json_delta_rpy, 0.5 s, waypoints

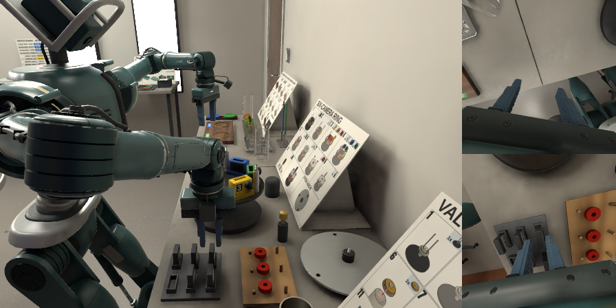R 378 -203 71, 0 0 -100, 100 0 0, 24. L 349 330 197, 0 0 -100, -51 -86 0, 62. Base. Camera 424 -774 505, 1 93 -37, 100 -2 -2

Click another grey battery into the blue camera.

{"right": {"position": {"x": -0.6, "y": -0.8, "z": -19.7}, "rotation": {"roll": -0.1, "pitch": -0.2, "yaw": -0.2}}, "left": {"position": {"x": 0.1, "y": -0.5, "z": -0.1}}, "base": {"forward": -0.5, "left": -0.2, "turn_left": 0.0}}
